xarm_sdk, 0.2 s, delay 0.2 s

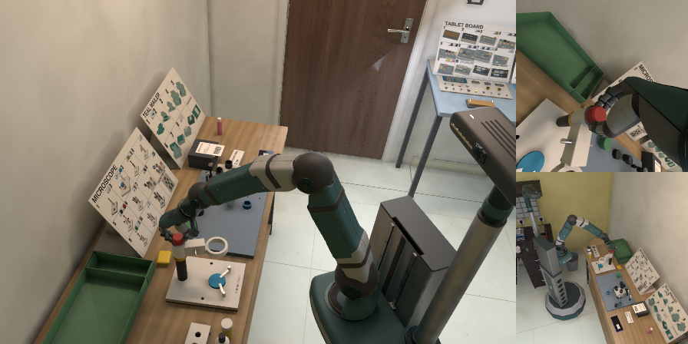R 470 -366 231, -15 -6 -99, 85 -51 -10, 28, tips 14 24 124, 24 66 126, 6 66 125. Base. Camera 570 572 1321, -27 -70 -66, -94 33 4
arm.set_servo_cartesian([470.3, -366.4, 230.5, -174.4, 7.5, 59.6])
arm.set_gripper_position(245)
arm.move_thumb(13.6, 23.6, 124.3)
arm.move_index(24.0, 66.3, 125.6)
arm.move_middle(6.5, 66.2, 125.2)
base.move(0.0, 0.0, 0.0)

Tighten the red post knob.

arm.set_servo_cartesian([468.4, -367.7, 230.7, -174.4, -7.8, 33.3])
arm.set_gripper_position(114)
arm.move_thumb(17.2, 49.2, 116.4)
arm.move_index(21.5, 50.9, 120.8)
arm.move_middle(5.5, 53.6, 119.5)
base.move(-0.1, 0.0, 0.0)
